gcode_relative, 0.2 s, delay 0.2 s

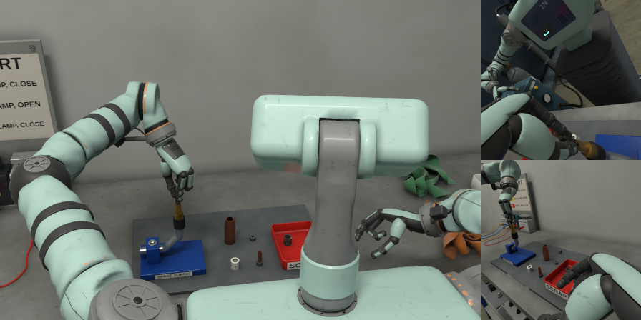R 353 -200 147, -22 73 -64, 96 29 0, 26, tips 13 13 104, 13 66 105, 5 37 62. L 504 155 194, 0 2 -100, 72 70 2, 0, tips 13 -29 104, 14 -45 106, 5 -37 54. Base. Camera -357 172 805, 84 -14 -52, -16 -99 1

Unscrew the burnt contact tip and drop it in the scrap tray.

T1 G91 G1 X0.0 Y0.0 Z0.0 A0.0 B0.0 C0.0 S26.1
T2 G91 G1 X-0.3 Y-0.3 Z-0.8 A0.0 B-0.2 C21.9 S0.0
T2 M100 (thumb) 1.6 0.0 0.3
T2 M100 (index) -0.3 -1.0 1.3
